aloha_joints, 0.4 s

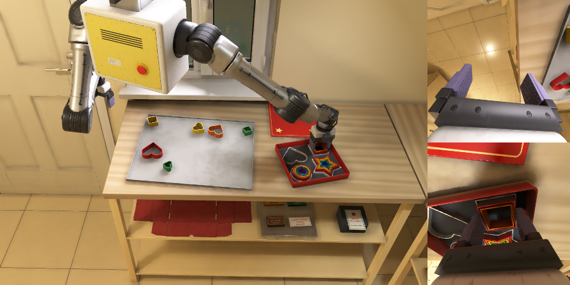R joints 9 58 -32 55 72 -56 -54, 341 -654 41, 0 -1 -100, 59 -80 0, 62. L joints -42 -9 25 138 10 -97 -23, 111 324 148, 0 0 -100, 0 -100 0, 94. Torso joints 653. Base. Camera -1067 -747 1319, 66 29 -69, 40 -92 0
[-0.729, -0.158, 0.437, 2.412, 0.177, -1.684, -0.410, 1.00, 0.158, 1.010, -0.567, 0.955, 1.263, -0.974, -0.947, 0.66, 0.653, 0.000, 0.000, 0.000]

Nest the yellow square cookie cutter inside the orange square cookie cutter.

[-0.729, -0.159, 0.436, 2.412, 0.177, -1.684, -0.410, 1.00, 0.137, 1.040, -0.560, 1.005, 1.268, -0.984, -0.918, 0.66, 0.653, 0.000, 0.000, 0.000]
